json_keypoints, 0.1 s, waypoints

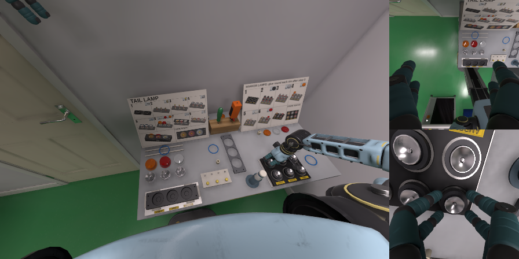R 315 -471 50, 0 0 -100, -18 98 0, 34, tips 19 -25 131, 19 25 131, -19 25 131, -19 -25 131. L 490 284 647, 0 0 -100, 0 -100 0, 112, tips 19 66 131, 19 -66 131, -19 -66 131, -19 66 131. Base. Head -10 54. Camera 125 -15 713, 58 -11 -81, -18 -98 0
{"right": {"points": [315.8, -470.7, 169.9, 320.3, -497.7, 49.9, 310.6, -444.1, 49.8], "thumb": [18.8, -25.2, 131.0], "index": [18.6, 25.4, 131.0], "middle": [-18.6, 25.4, 130.9], "ring": [-18.6, -25.4, 131.1]}, "left": {"points": [489.9, 283.7, 766.6, 489.7, 217.9, 646.6, 489.7, 349.6, 646.7], "thumb": [18.6, 66.1, 131.0], "index": [18.6, -66.1, 131.0], "middle": [-18.6, -66.1, 131.0], "ring": [-18.6, 66.1, 131.0]}, "base": [0.0, 0.0, 0.000], "head": [-0.183, 0.942]}

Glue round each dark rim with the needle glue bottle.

{"right": {"points": [314.6, -471.8, 219.7, 323.3, -496.8, 99.6, 307.6, -445.1, 99.9], "thumb": [18.8, -25.8, 131.0], "index": [18.6, 25.9, 131.1], "middle": [-18.6, 25.6, 131.0], "ring": [-18.6, -25.9, 131.2]}, "left": {"points": [489.4, 284.1, 766.6, 489.4, 218.3, 646.6, 489.4, 350.0, 646.6]}, "base": [-0.2, 0.6, 0.000], "head": [-0.174, 0.928]}
